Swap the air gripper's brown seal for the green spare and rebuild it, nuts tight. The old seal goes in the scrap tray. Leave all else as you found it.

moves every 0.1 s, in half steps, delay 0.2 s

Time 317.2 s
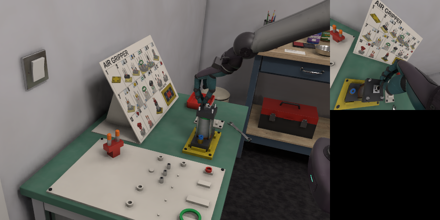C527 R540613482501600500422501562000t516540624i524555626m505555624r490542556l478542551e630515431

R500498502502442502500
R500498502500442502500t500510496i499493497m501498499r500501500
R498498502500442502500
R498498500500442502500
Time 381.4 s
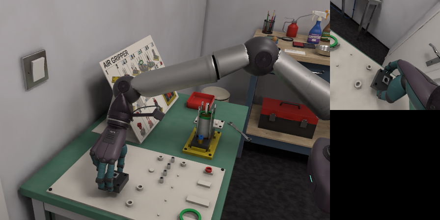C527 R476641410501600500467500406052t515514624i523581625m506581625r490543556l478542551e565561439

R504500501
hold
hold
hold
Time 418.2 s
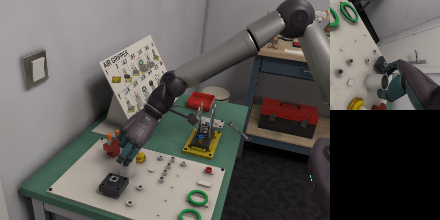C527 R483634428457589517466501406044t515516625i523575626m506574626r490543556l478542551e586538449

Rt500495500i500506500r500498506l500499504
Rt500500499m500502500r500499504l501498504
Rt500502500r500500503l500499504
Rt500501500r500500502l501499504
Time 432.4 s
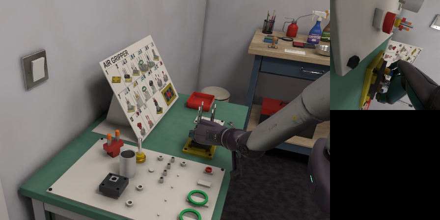C527 R543640474506537593400498507042t515507624i515584625m506544568r491540559l479540554e595548380

R502514500m500500504r499501504l500500503
R502508502m500500503r499501504
Rl500500502
Rr500500502
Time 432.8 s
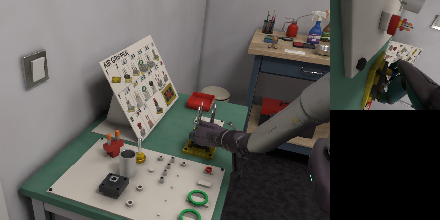C527 R543642474506538593400498507042t515508624i515585625m506544573r490540563l478540557e593550380

hold
Rr500500501
Rt500505500i500495500l501499501
hold
Rt500505500i500495500
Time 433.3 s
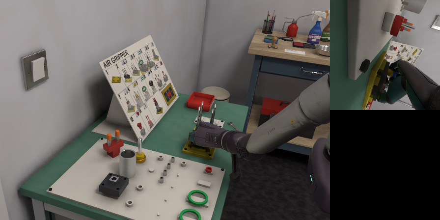C527 R543643474506538593400498507041t515509624i515584625m506544574r490540566l478539559e593550380

Rt500502500i501498500
Rt500508500i501492500m500500498r500500499l500500499
Rt501514499i502487499m500500497r500500497l501500497
Rt501515499i501485499m500500497
Rt501516498m500500497r500500497
Ri502485498m500500497r500500497l501500497
Rm500500497
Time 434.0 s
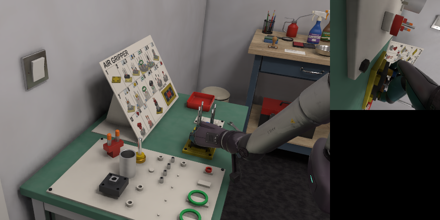C527 R543643474506537593400498507036t515511624i514580626m506544571r490540563l479539557e593550380

Rm500500497r500500497
Rm500500497r500501497l500500498
hold
Rt500512499i501489499r500500498
Rt500504500i500496500m500499500r500499501l500500501
Rt500499500i500501500m500500501
Rt500497500i500503500
Rt500497500i500503500
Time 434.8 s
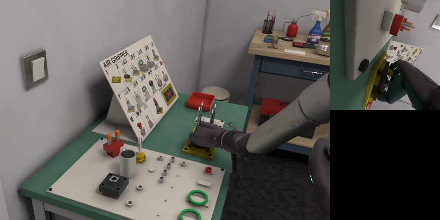C527 R543643474506538592400498507038t515510624i515582625m506544568r491539560l479539554e593550380

hold
Rt500499500
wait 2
R502496500m500500499
R502494500502500498500
hold
R502494500
hold
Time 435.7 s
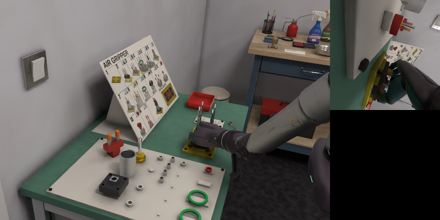C527 R543642474506537593400498507042t515507624i514584625m506544568r491539560l479539554e593550380

hold
hold
hold
Rt500506500i501495500m500500506r500501506l500500505
hold
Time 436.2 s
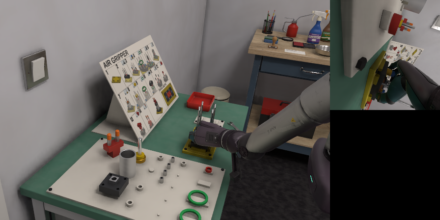C527 R543642474506537593400499507042t515507624i514584625m506544568r491539560l479539554e594550379

hold
Rt500499500i500499500
Rt500504500i500495500
Rt501510500i501489499m500500497r499500497l500501498
Rt501515499i501485498l501500497
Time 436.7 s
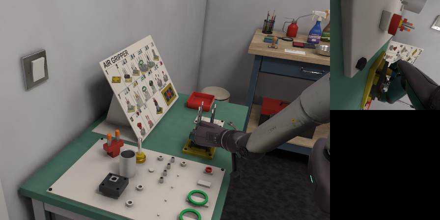C527 R543642474506537593400499507037t515511624i515580625m506544574r491540566l479539559e594550379

Rm500500497r500500497l501501497
Rt502516498i502486498m500500497r500500497l501501498
Ri502486498m500500497l501501498
Rm500500497r500500497l500500498
Ri501485497m500500497l500500498
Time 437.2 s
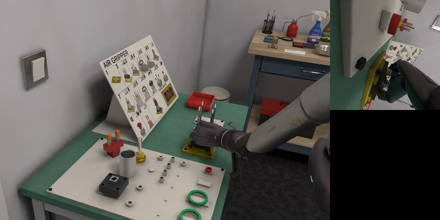C527 R543642474506537593400499507031t514515624i515576625m506544570r490540561l479540556e594550379

Rm500500497r500501497l500500498
hold
Rm500500497r500501498l500501498
R502498500
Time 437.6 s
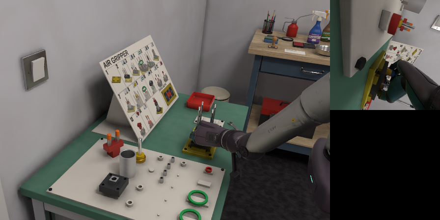C527 R543642474506537593400499507031t514515624i514576625m506544565r490541558l479541553e594550379

R502492500
R502484500i502486498m500501498r500501499l500501499
R500478500
R500470502
R500458502
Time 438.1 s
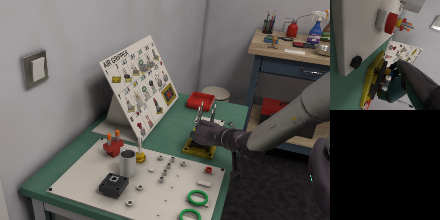C527 R543640474506537593400499507031t515515624i515576625m506545563r490542556l478542551e595548380

R500444502
R502430502e555450515
R504422502e564444518
R504418502e570444523
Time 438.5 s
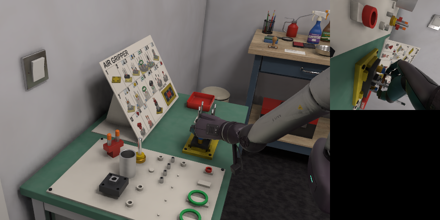C527 R542632474506537593400499507031t515515624i515576625m506545563r490542556l478542551e601542382

R504414502e573444530
R502414502e576444534
R502420500e570450535
R502430502e562458536
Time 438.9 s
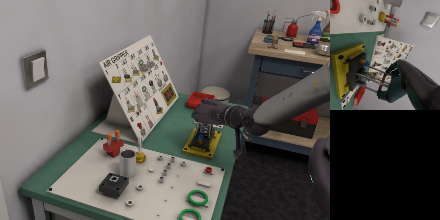C527 R542619474506537593400498507031t515515624i515576625m506545563r490542556l478542551e612532386

R504448502e545470528
hold
hold
hold
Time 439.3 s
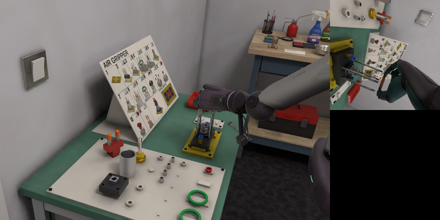C527 R543610474506537593400499507031t515515624i515576625m506545563r490542556l478542551e621527391

hold
hold
Rt500515498r499501499
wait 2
R501480504498500500500
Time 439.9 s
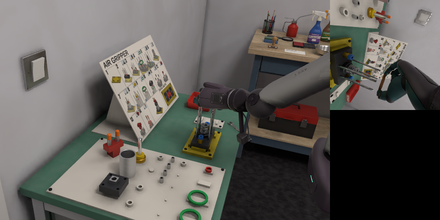C527 R542609474506537593400499507031t515515624i515576625m506545563r490543556l478542551e621527391

R503466508496500498500
R505462511483500492500
R504470513468498482500
R504478515453498474500
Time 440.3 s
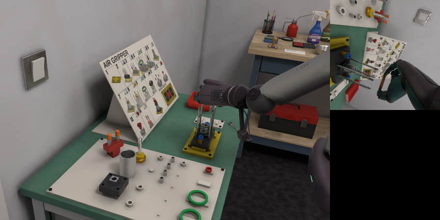C527 R543605475507539592400500507031t514515624i515576625m506545563r490543556l478542551e625523396

R502482516446498469500
R502484516442496468500
R502482516442496468500
R502482516440494468500e499494554
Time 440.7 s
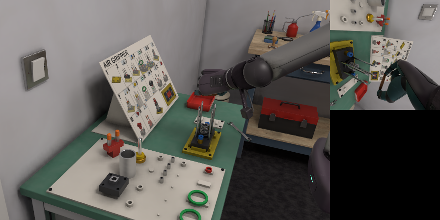C527 R543604477515560578402517505031t514515624i515576625m506545563r490543556l478542551e634516418

R500484518440494468500e472500527
R500486518437494470500
R498490518437494470500
R498492518435494470500
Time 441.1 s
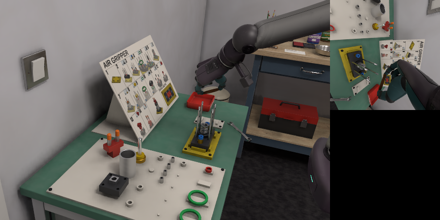C527 R544602479527578556406535496031t514515624i515576625m506545563r490543556l478542551e631516424

R497494520437494470500
R505498541449484473500
R515504571464472481500
R529512607483458490500
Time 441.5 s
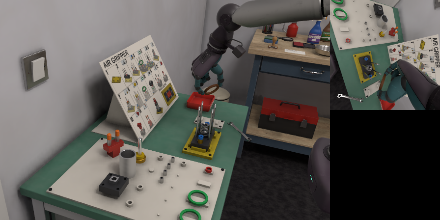C527 R544601482539587530414546479031t514515624i515576625m506545563r490543556l478542551e616519426

R541520634498446500500
R545526651507438505500
R546532657511436509500e467520570
R537542648508444517500
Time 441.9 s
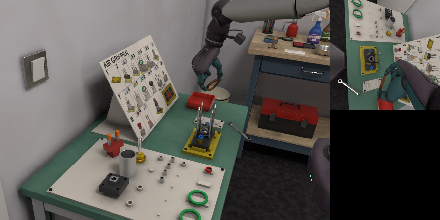C527 R549604501534588535424547455031t514515624i515576625m506545563r490543556l478542551e608522435

R527552637503454527500
R514562623495466536500
R508572614489474541500
R500578609484478544500
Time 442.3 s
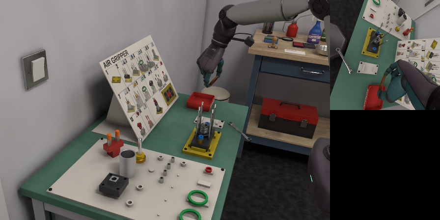C527 R553612523512590543434540436031t514515624i515576625m506545563r490543556l478542551e603526449

R498582607484480544500
R497582604484480546500
R497580600484482544500e502590639
R497570586485484538500
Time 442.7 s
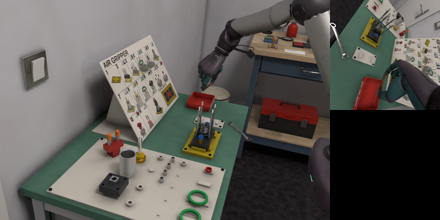C527 R551625540486593535435518426031t514515624i515576625m506545563r490543556l478542551e602535470

R499556568490488531500
R499536542493492521500
hold
hold
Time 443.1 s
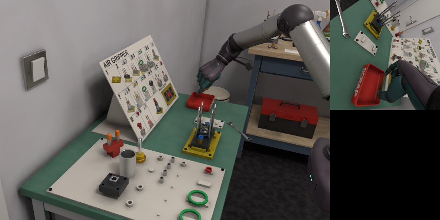C527 R550635552467591526439501421031t514515624i515576625m506545563r490543556l478542551e603548487

hold
R502498498
hold
hold
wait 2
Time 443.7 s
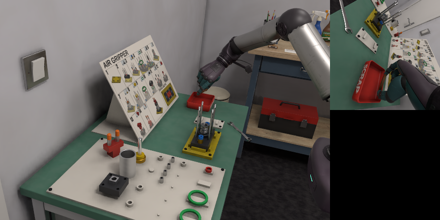C527 R550635553465590526440499420031t514515624i515576625m506545563r490543556l478542551e604549488

R501498496
R499498496
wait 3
R502512498500498500500
R504526499
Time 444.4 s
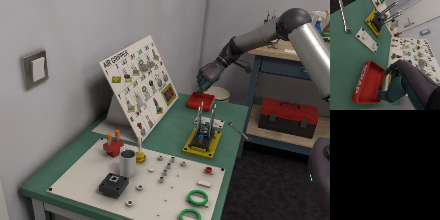C527 R550635553465590526440499420031t514515624i515576625m506545563r490543556l478542551e603549488

R504540501
R504544501502500500500
R504540501
R502532498
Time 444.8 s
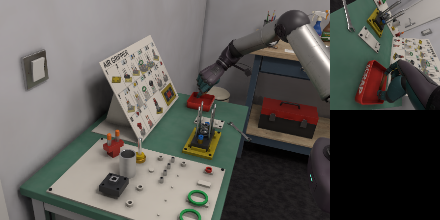C527 R550641553465590526440500420031t514515624i515576625m506545563r490543556l478542551e603551490

R502526498
R502522498
R502514498
Rt502515498
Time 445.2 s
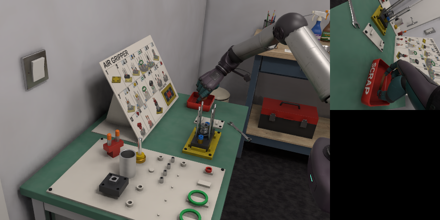C527 R550646553465590526440500420031t514515624i515576625m506545563r490543556l478542551e603553491

hold
hold
hold
Rt501508499i501493499
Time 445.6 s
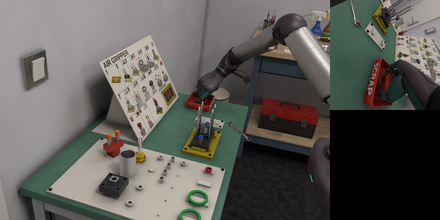C527 R550647553465590526440500420031t514515624i515576625m506545563r490543556l478542551e603554492

Rt499500500i500499500
Rt500498500i500502500
Rt500496500i500504500
Rt500492500i500510500m500499503r500499502l500499501
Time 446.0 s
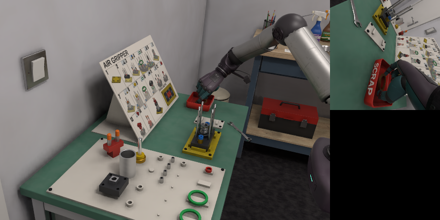C527 R550647553465590526440500420033t514513624i515577625m506545563r490543556l478542551e603554492

Rt501492500i500509500m500499506r501497503l501498505
Rt501496500i500506500r500498506l500499503
Rt501500500m500500506r500499504l501498506
Rm500500506r500500503
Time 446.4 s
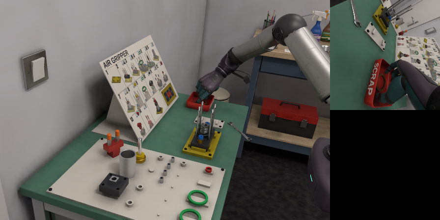C527 R550647553465590526440500420045t515506624i515586625m506544568r490540559l478540554e603554492

Rr500500502
Rr500500502l500500502
Rm500500501r500500502
Rr500500502
Rr500500502
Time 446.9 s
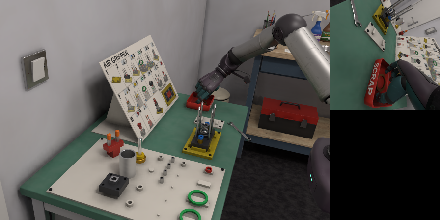C527 R550647553465590526440500420044t515507624i515587625m506544574r490540564l478539559e603554492

Rr500500502
R500490498t500499500i500501500
R500472498
R500448498
R500424498e503472478
R503404478501502494500
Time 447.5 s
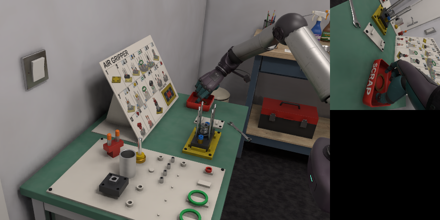C527 R550644553465590526440500420045t515506624i515587625m506544574r490540566l478539559e603552491

R506392440506506483500
R509388400512512471500
R511392370517518462500
R515398355518520456500
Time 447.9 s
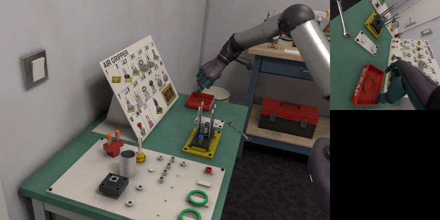C527 R551628547472592529438507422045t515506624i515587625m506544574r490540566l478539559e603541479

R515402349518520454500
R516406345518520454500e545426336
R514410345520522454500
R509422340517520460500
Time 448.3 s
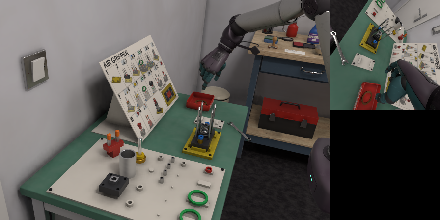C527 R553612524498592540435529430045t515506624i515587625m506544574r490540566l478539559e608525452

R501440337514520472500
R491462332508518483500
R482480326505516493500
R476490326504514499500
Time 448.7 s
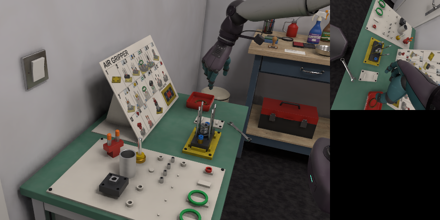C527 R554602498519587546435546440045t515506624i515587625m506544574r490540566l478539559e620518434

R474496323502514500500
R474498323502514502500
R474498323502514502500
R474502325503514504500
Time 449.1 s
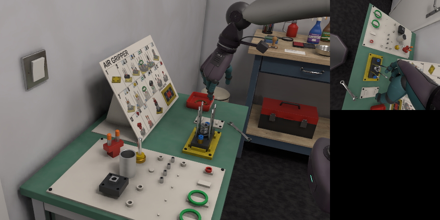C527 R550601470523585547431548447045t515506624i515587625m506544574r490540566l478539559e631515429

R474508327505512509500
R473522335512508520500
R472536345522502533500
R471548353530496546500
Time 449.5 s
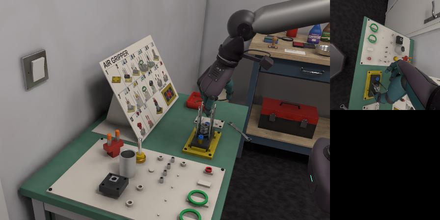C527 R545602443523585548425547453045t515506624i515587625m506544574r490540566l478539559e635515428

R468558357533492557500
R468562357535490561500
R468566357535488561500e450514419
R466568356535486561500e439526381
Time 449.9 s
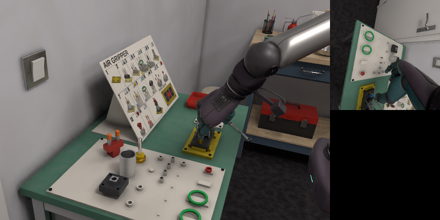C527 R539610421501577564415535460045t515506624i515587625m506544574r490540566l478539559e633515425

R466570356535486561500
R465566362535486561500
R468562373533488559500
R471552393528490550500
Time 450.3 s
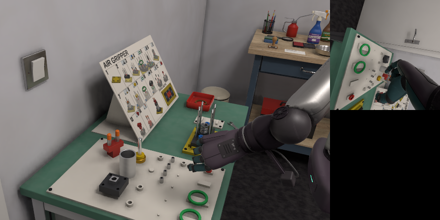C527 R532621399475558577410515459045t515506624i515587625m506544574r490540566l478539559e622521404

R478542419521492539500
R487528446515494526500
hold
hold
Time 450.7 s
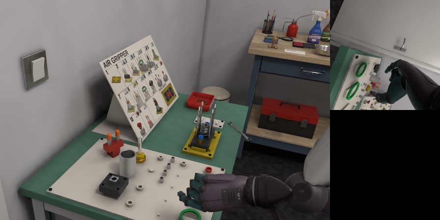C527 R527627385460540582410500456045t515506624i515587625m506544574r490540566l478539559e617532384

hold
R500500500500500502500
hold
hold
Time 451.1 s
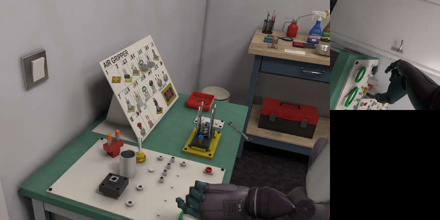C527 R526628383458537583411498455045t515506624i515587625m506544574r490540566l478539559e617534381

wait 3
R501498504
R503500506
hold
hold
